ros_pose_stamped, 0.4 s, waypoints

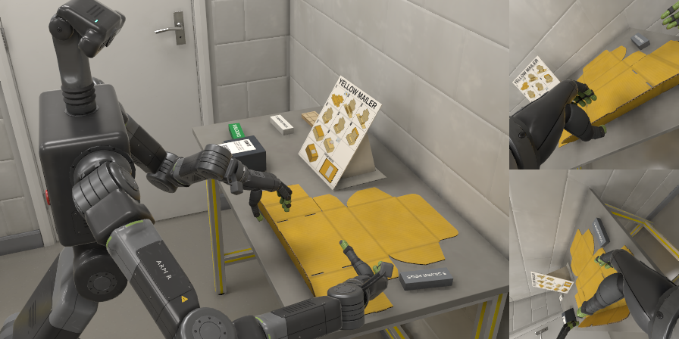R 537 -260 947, 19 98 6, 74 -11 -66, 96, tips 15 -12 123, 21 106 124, 4 106 125, -13 107 121, -28 104 102. L 418 13 917, 20 -1 -98, -98 -3 -20, 57, tips 15 -11 124, 21 -83 125, 4 -83 125, -12 -83 122, -28 -86 109. Base. Camera 20 -1186 1802, 24 82 -51, 95 -30 -3
right_pose: {position: {x: 0.5370, y: -0.2603, z: 0.9471}, orientation: {x: -0.651, y: -0.219, z: -0.361, w: 0.630}}
right_gripper: {position: 0.0960}
right_thumb: {thumb_x: 0.0149, thumb_y: -0.0120, thumb_z: 0.1231}
right_index: {index_x: 0.0208, index_y: 0.1056, index_z: 0.1242}
right_middle: {middle_x: 0.0040, middle_y: 0.1061, middle_z: 0.1249}
right_ring: {ring_x: -0.0127, ring_y: 0.1067, ring_z: 0.1214}
right_little: {little_x: -0.0281, little_y: 0.1043, little_z: 0.1022}
left_pose: {position: {x: 0.4181, y: 0.0134, z: 0.9175}, orientation: {x: -0.712, y: 0.695, z: -0.075, w: 0.067}}
left_gripper: {position: 0.0571}
left_thumb: {thumb_x: 0.0150, thumb_y: -0.0108, thumb_z: 0.1240}
left_index: {index_x: 0.0211, index_y: -0.0827, index_z: 0.1252}
left_middle: {middle_x: 0.0040, middle_y: -0.0831, middle_z: 0.1251}
left_ring: {ring_x: -0.0124, ring_y: -0.0833, ring_z: 0.1216}
left_little: {little_x: -0.0280, little_y: -0.0858, little_z: 0.1086}
base: {forward: 0.0000, left: 0.0000, turn_left: 0.000}

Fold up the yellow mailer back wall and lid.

right_pose: {position: {x: 0.5823, y: -0.2557, z: 0.9386}, orientation: {x: -0.718, y: -0.057, z: -0.224, w: 0.656}}
right_index: {index_x: 0.0207, index_y: 0.1056, index_z: 0.1244}
right_middle: {middle_x: 0.0039, middle_y: 0.1062, middle_z: 0.1255}
right_ring: {ring_x: -0.0126, ring_y: 0.1073, ring_z: 0.1220}
right_little: {little_x: -0.0281, little_y: 0.1045, little_z: 0.1026}
left_pose: {position: {x: 0.4251, y: 0.0139, z: 0.8847}, orientation: {x: -0.713, y: 0.693, z: -0.080, w: 0.077}}
left_gripper: {position: 0.0572}
left_thumb: {thumb_x: 0.0150, thumb_y: -0.0106, thumb_z: 0.1240}
left_index: {index_x: 0.0211, index_y: -0.0826, index_z: 0.1250}
left_middle: {middle_x: 0.0040, middle_y: -0.0832, middle_z: 0.1250}
left_ring: {ring_x: -0.0124, ring_y: -0.0830, ring_z: 0.1216}
left_little: {little_x: -0.0279, little_y: -0.0859, little_z: 0.1086}
base: {forward: -0.0001, left: 0.0000, turn_left: 0.000}
